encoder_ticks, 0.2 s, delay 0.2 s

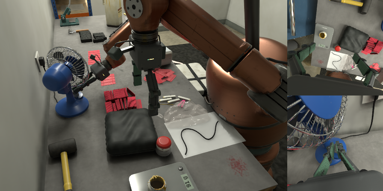R joints 131 78 -122 93 -136 15 -102, 899 -298 74, 87 22 -44, 24 -97 -1, 9. L joints 141 62 -77 78 120 -115 55, 687 203 334, 0 0 -100, 0 -100 0, 138. Torso joints 97. Camera 837 687 727, -23 -76 -60, -96 29 0
3541,2930,660,3105,497,2222,886,9,3653,2751,1170,2937,3419,739,2672,138,97

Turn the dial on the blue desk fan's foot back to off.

3661,2815,368,2948,458,1821,960,6,3652,2751,1170,2938,3419,739,2672,138,98
